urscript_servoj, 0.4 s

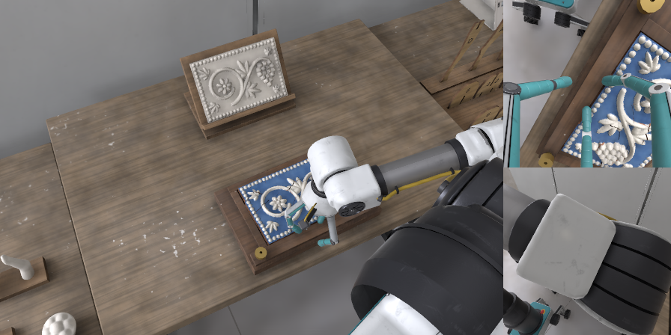R joints -4 70 -45 136 40 -76 77, 270 -309 55, -1 0 -100, 96 -28 -1, 53, tips 0 -33 199, 29 16 199, -29 16 200. Torso joints 544. Base. Camera 51 97 997, 40 -37 -84, -68 -73 0
servoj([-0.0749, 1.2263, -0.7831, 2.3758, 0.6900, -1.3214, 1.3400])
rq_move(178)
set_thumb([0.000, -0.033, 0.199])
set_index([0.029, 0.016, 0.199])
set_middle([-0.029, 0.016, 0.200])
set_torso([0.544])
set_base([0.000, 0.000, 0.0000])

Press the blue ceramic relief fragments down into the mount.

servoj([-0.0888, 1.2464, -0.7785, 2.4086, 0.6834, -1.3222, 1.3623])
rq_move(168)
set_index([0.031, 0.022, 0.200])
set_middle([-0.031, 0.023, 0.200])
set_base([0.000, 0.000, 0.0001])
